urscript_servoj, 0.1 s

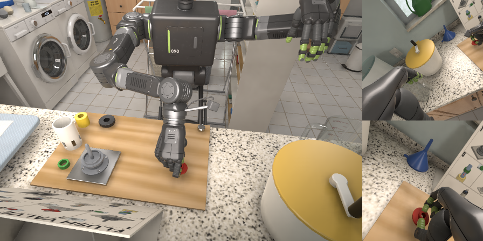R joints 91 9 -76 68 -133 80 -111, 664 3 39, 2 10 -99, 99 -17 0, 6, tips 18 32 106, 18 60 108, 6 45 63, -10 43 56, -22 42 51. L joints 124 64 -65 106 -90 106 -139, 430 320 306, 0 0 -100, -100 0 0, 96, tips 15 12 123, 21 -106 124, 4 -106 125, -13 -107 122, -28 -104 102. Torso joints 205. Camera 1012 11 555, -73 -1 -68, -3 100 1
servoj([1.5884, 0.1572, -1.3215, 1.1797, -2.3249, 1.3906, -1.9395]) # right
rq_move(240) # right
set_thumb([0.018, 0.032, 0.106]) # right
set_index([0.018, 0.060, 0.108]) # right
set_middle([0.006, 0.045, 0.063]) # right
set_ring([-0.010, 0.043, 0.056]) # right
set_little([-0.022, 0.042, 0.051]) # right
servoj([2.1566, 1.1139, -1.1307, 1.8544, -1.5791, 1.8518, -2.4220]) # left
rq_move(0) # left
set_thumb([0.015, 0.012, 0.123]) # left
set_index([0.021, -0.106, 0.124]) # left
set_middle([0.004, -0.106, 0.125]) # left
set_ring([-0.013, -0.107, 0.122]) # left
set_little([-0.028, -0.104, 0.102]) # left
set_torso([0.205])

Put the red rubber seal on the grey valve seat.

servoj([1.6041, 0.3059, -1.2983, 1.3035, -2.2750, 1.4124, -1.9811]) # right
rq_move(255) # right
set_thumb([0.018, 0.036, 0.104]) # right
set_index([0.019, 0.053, 0.105]) # right
set_ring([-0.010, 0.044, 0.055]) # right
servoj([2.1566, 1.1147, -1.1305, 1.8548, -1.5791, 1.8518, -2.4225]) # left
